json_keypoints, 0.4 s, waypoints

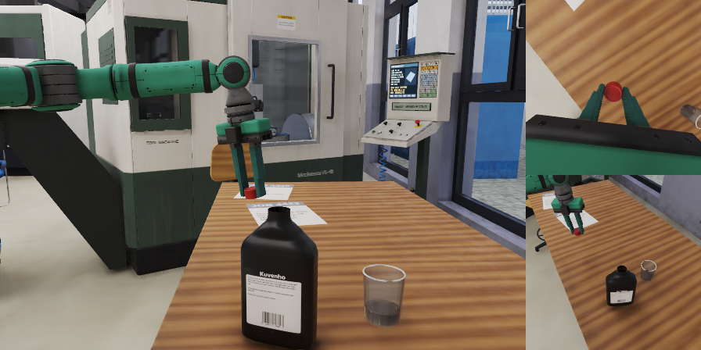R 505 -605 162, 1 -14 -99, -62 -78 11, 38. Camera -468 -616 373, 98 -1 -17, -1 -100 0
{"arm": {"points": [503.9, -587.5, 280.8, 523.1, -582.0, 158.9, 486.9, -627.2, 165.1]}}

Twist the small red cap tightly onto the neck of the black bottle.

{"arm": {"points": [442.0, -574.4, 374.2, 450.5, -592.3, 253.5, 433.9, -635.2, 268.3]}}
